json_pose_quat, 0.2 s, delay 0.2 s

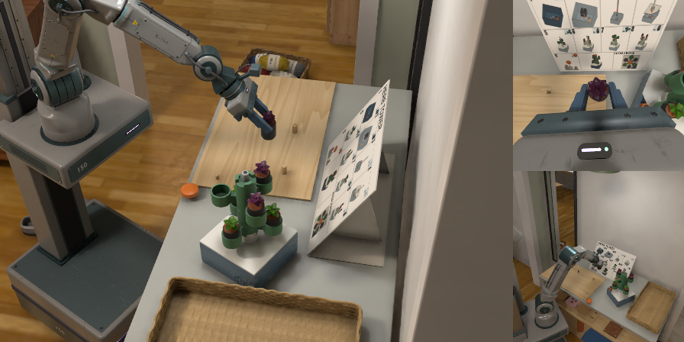R 607 211 249, 55 32 -77, 50 -87 -1, 38. Camera 1448 -886 1399, -45 56 -69, 80 60 -3
{"arm": {"position": [0.607, 0.211, 0.249], "rotation": [0.090, -0.910, -0.241, -0.324], "gripper": 0.038}}

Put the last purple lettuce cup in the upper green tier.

{"arm": {"position": [0.619, 0.114, 0.277], "rotation": [0.045, -0.934, -0.123, -0.331], "gripper": 0.031}}
